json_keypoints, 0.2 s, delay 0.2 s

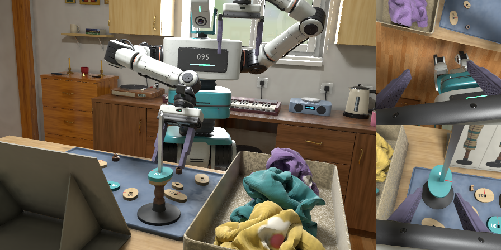R 646 -117 153, 53 -22 -82, -39 -92 0, 73. L 280 120 455, 0 0 -100, 0 -100 0, 128. Base. Camera 1606 -98 514, -97 3 -25, 2 100 4
{"right": {"points": [582.9, -90.5, 250.9, 664.4, -74.1, 152.7, 628.5, -159.8, 152.5]}, "left": {"points": [280.6, 120.1, 574.5, 280.5, 46.0, 454.6, 280.4, 194.0, 454.4]}, "base": [0.0, 0.0, 0.000]}

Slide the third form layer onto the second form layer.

{"right": {"points": [580.1, -91.7, 250.7, 661.6, -76.1, 152.4, 624.8, -161.4, 152.3]}, "left": {"points": [280.6, 120.1, 574.5, 280.5, 46.0, 454.6, 280.5, 194.0, 454.4]}, "base": [-0.2, 0.0, 0.000]}
